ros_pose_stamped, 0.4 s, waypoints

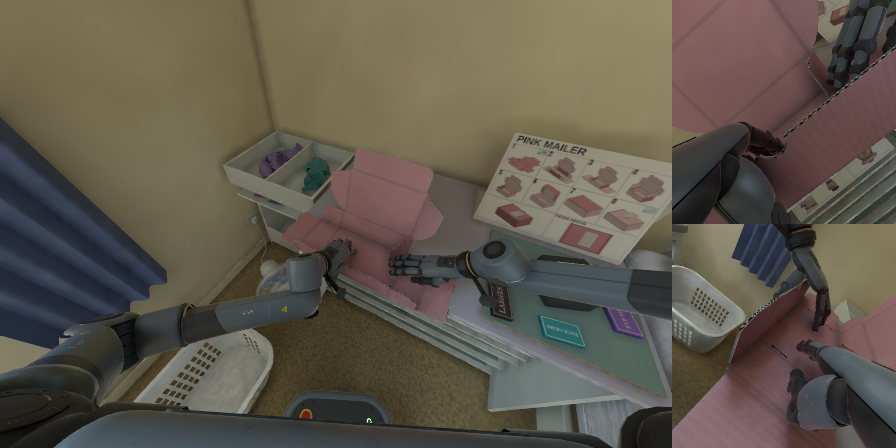R 435 -233 768, 0 0 -100, 42 91 0, 49, tips 28 82 93, 33 143 97, 6 153 101, -22 144 98. L 491 6 765, 19 -9 -98, -86 46 -21, 96, tips 17 13 121, 29 -107 123, 6 -107 125, -18 -107 121. Base. Head 3 48. Camera 124 5 1362, 67 3 -74, 5 -100 0
right_pose: {position: {x: 0.4353, y: -0.2329, z: 0.7679}, orientation: {x: -0.217, y: -0.976, z: -0.001, w: 0.000}}
right_gripper: {position: 0.0494}
right_thumb: {thumb_x: 0.0277, thumb_y: 0.0818, thumb_z: 0.0925}
right_index: {index_x: 0.0333, index_y: 0.1426, index_z: 0.0967}
right_middle: {middle_x: 0.0056, middle_y: 0.1529, middle_z: 0.1014}
right_ring: {ring_x: -0.0218, ring_y: 0.1435, ring_z: 0.0978}
left_pose: {position: {x: 0.4908, y: 0.0061, z: 0.7647}, orientation: {x: -0.511, y: 0.853, z: -0.090, w: 0.058}}
left_gripper: {position: 0.0960}
left_thumb: {thumb_x: 0.0168, thumb_y: 0.0134, thumb_z: 0.1214}
left_index: {index_x: 0.0291, index_y: -0.1067, index_z: 0.1228}
left_middle: {middle_x: 0.0056, middle_y: -0.1073, middle_z: 0.1246}
left_ring: {ring_x: -0.0180, ring_y: -0.1072, ring_z: 0.1208}
base: {forward: 0.0000, left: 0.0000, turn_left: 0.000}
head: {pan: 0.052, tilt: 0.839}

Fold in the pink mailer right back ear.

right_pose: {position: {x: 0.4499, y: -0.2217, z: 0.7657}, orientation: {x: -0.221, y: -0.975, z: 0.001, w: 0.005}}
right_gripper: {position: 0.0492}
right_thumb: {thumb_x: 0.0283, thumb_y: 0.0820, thumb_z: 0.0916}
right_index: {index_x: 0.0333, index_y: 0.1433, index_z: 0.0958}
right_middle: {middle_x: 0.0056, middle_y: 0.1527, middle_z: 0.1018}
right_ring: {ring_x: -0.0219, ring_y: 0.1438, ring_z: 0.0973}
left_pose: {position: {x: 0.4890, y: 0.0073, z: 0.7452}, orientation: {x: -0.510, y: 0.857, z: -0.059, w: 0.034}}
left_gripper: {position: 0.0891}
left_thumb: {thumb_x: 0.0165, thumb_y: 0.0131, thumb_z: 0.1222}
left_index: {index_x: 0.0289, index_y: -0.1074, index_z: 0.1230}
left_middle: {middle_x: 0.0056, middle_y: -0.0955, middle_z: 0.1280}
left_ring: {ring_x: -0.0185, ring_y: -0.1066, ring_z: 0.1206}
head: {pan: 0.055, tilt: 0.838}
